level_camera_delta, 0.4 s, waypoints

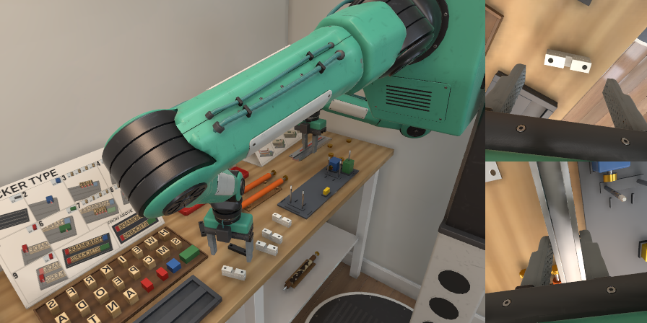R 231 581 1116, 3 100 -3, 74 -5 -68, 30. L -58 612 613, 0 100 0, 95 0 -30, 86. Base. Camera 694, -2 49 87, 100 5 0

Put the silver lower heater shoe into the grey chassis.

R494472404494499495489 L500500500
